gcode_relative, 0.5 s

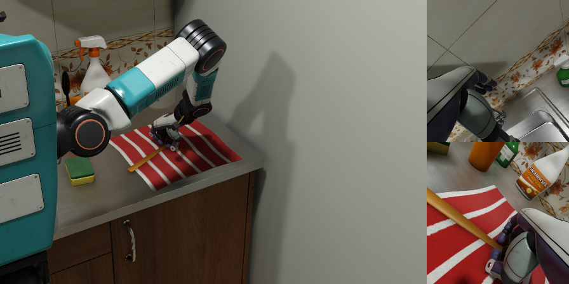R 365 -563 0, 0 0 -100, 92 38 0, 0, tips 18 34 104, 19 61 104, 7 33 77, -8 29 70, -17 30 62. L 562 -97 309, 0 0 -100, -100 0 0, 93, tips 15 10 122, 21 -103 119, 4 -105 123, -13 -106 119, -28 -102 98. Camera -1085 205 1086, 70 -46 -54, -53 -85 3

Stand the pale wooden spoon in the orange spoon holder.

T1 G91 G1 X0.5 Y-0.2 Z24.0
T1 M100 (middle) 0.0 0.1 -2.8
T1 M100 (ring) 0.2 0.0 -3.2
T1 M100 (little) 0.1 -0.3 -1.2
